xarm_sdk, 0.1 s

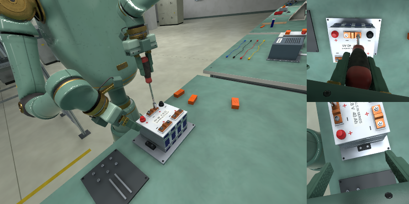R 346 -170 199, 1 50 -86, 100 -1 0, 94. L 298 3 306, 8 -1 -100, 21 98 1, 30. Base. Camera 680 -335 504, -61 55 -57, 73 66 -15
right.set_servo_cartesian([346.0, -169.9, 199.5, 179.9, -30.3, 89.3])
right.set_gripper_position(728)
left.set_servo_cartesian([298.5, 2.7, 306.5, 179.4, 4.4, 167.6])
left.set_gripper_position(228)
base.move(0.0, 0.0, 0.0)

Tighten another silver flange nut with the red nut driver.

right.set_servo_cartesian([346.2, -169.9, 199.5, 179.9, -30.3, 89.3])
left.set_servo_cartesian([297.3, 0.9, 305.1, 177.0, 3.8, 139.0])
left.set_gripper_position(154)
